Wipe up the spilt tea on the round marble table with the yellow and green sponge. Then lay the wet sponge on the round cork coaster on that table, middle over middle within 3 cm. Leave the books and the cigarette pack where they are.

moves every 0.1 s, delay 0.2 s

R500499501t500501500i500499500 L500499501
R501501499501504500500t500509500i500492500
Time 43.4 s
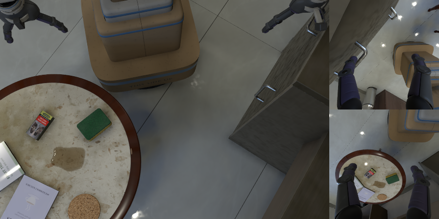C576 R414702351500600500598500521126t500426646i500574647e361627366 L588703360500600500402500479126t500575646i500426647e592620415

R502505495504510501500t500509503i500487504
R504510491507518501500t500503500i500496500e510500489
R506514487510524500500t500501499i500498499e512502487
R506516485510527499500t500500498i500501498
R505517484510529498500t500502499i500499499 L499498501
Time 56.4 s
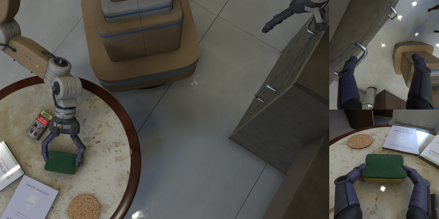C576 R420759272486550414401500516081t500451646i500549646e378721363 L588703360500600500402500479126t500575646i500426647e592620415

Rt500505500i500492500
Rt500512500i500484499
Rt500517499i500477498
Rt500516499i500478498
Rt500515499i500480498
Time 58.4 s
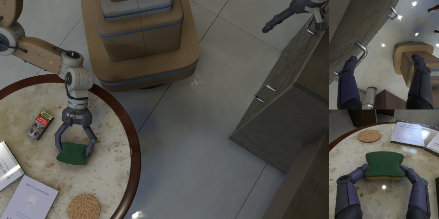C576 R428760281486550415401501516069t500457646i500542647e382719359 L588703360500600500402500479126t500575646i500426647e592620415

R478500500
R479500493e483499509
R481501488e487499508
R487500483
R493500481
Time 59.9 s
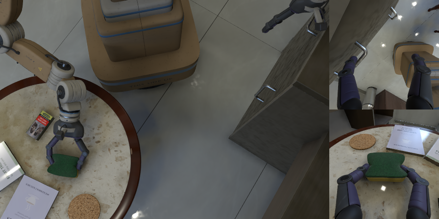C576 R423760270486550415401500517070t500459646i500545647e381720361 L588703360500600500402500479126t500575646i500426647e592620415

R502479497500499500500e497494494
R507470486500498500500
R512468474500497500500
R518477462499496500500
R521491456499496500500
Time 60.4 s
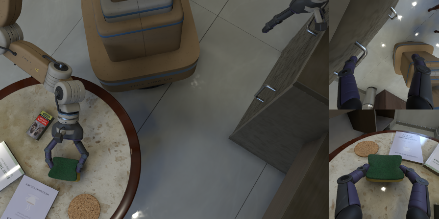C576 R426751265487551415401500515068t500458646i500543647e381718358 L588703360500600500402500479126t500575646i500426647e592620415

R523498452500496500500e544487478
R522502454500496500500e546479478
R518512464499496499500
R512522478499496499500
R506522489500497500500
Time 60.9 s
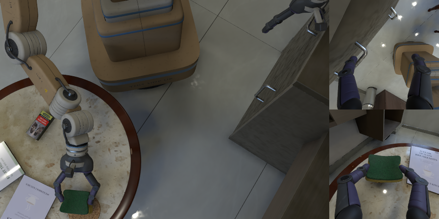C576 R437749241492550414400500509067t500458646i500542647e401713349 L588703360500600500402500479126t500575646i500426647e592620415

R501516497
R499509501
hold
hold
hold
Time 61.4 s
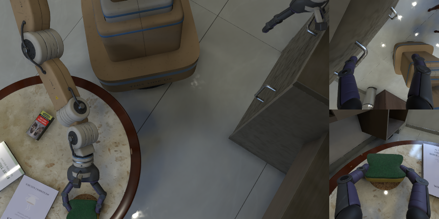C576 R440758236495550414400500505069t500458646i500543647e415708346 L588703360500600500402500479126t500575646i500426647e592620415

R499498502
hold
hold
hold
Rt500503500i500493500
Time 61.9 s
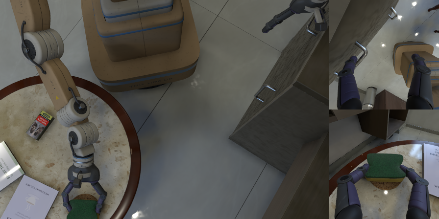C576 R440758236495550414400500505069t500458646i500543647e415708346 L588703360500600500402500479126t500575646i500426647e592620415

Rt500495501i500502501
Rt500484501i500515501
Rt500477500i500520500
Rt500482499i500518499
Rt500491498i500510498
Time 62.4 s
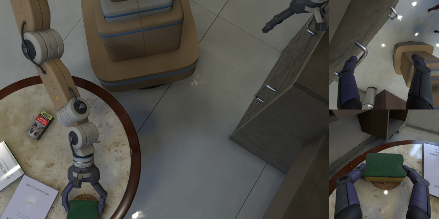C576 R440758236495550414400500505098t500442648i500557648e415708346 L588703360500600500402500479126t500575646i500426647e592620415

Rt500498499i500503499
Rt500501500
hold
hold
R499496504
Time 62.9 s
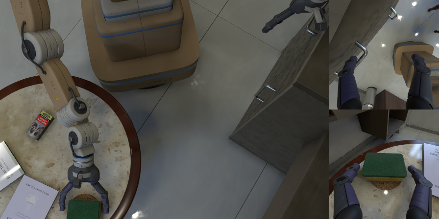C576 R440758236495550414400500505116t500434646i500566647e415708346 L588703360500600500402500479126t500575646i500426647e592620415

R499491511
R501484520
R508475526
R517469526
R529468520
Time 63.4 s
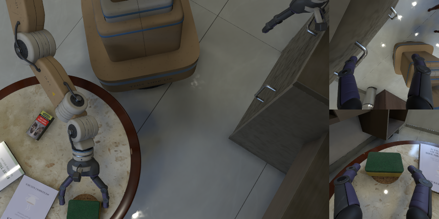C576 R441752243495550414400500505115t500434646i500566647e405714349 L588703360500600500402500479126t500575646i500426647e592620415

R538470513e519490493
R542470510e526485491
R539472509
R534475508
R524482506
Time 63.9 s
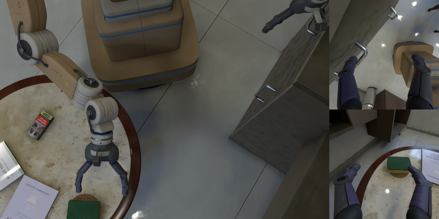C576 R460736250495550414400500505115t500434646i500566647e413710347 L588703360500600500402500479126t500575646i500426647e592620415

R512490504
hold
hold
hold
hold
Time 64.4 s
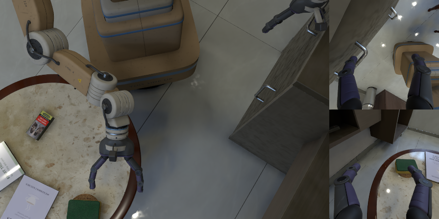C576 R467732252495550414400500505115t500434646i500566647e418707346 L588703360500600500402500479126t500575646i500426647e592620415

hold
R498498501
hold
R498498501
hold
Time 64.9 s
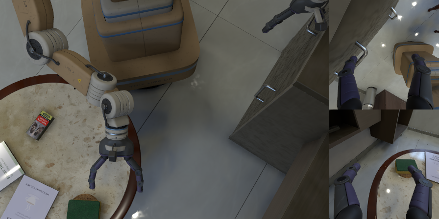C576 R467732252495550414400500505115t500434646i500566647e418707346 L588703360500600500402500479126t500575646i500426647e592620415

hold
hold
R499498501
hold
hold
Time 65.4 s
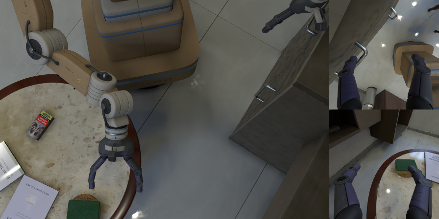C576 R467732252495550414400500505115t500434646i500566647e418707346 L588703360500600500402500479126t500575646i500426647e592620415

hold
hold
hold
hold
hold
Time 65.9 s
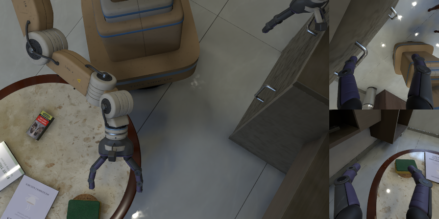C576 R467732252495550414400500505115t500434646i500566647e418707346 L588703360500600500402500479126t500575646i500426647e592620415

hold
hold
hold
hold
hold
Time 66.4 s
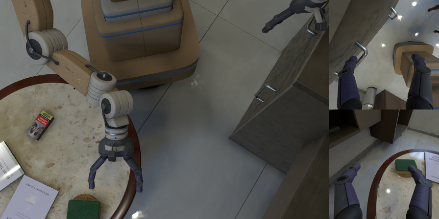C576 R467732252495550414400500505115t500434646i500566647e418707346 L588703360500600500402500479126t500575646i500426647e592620415

done
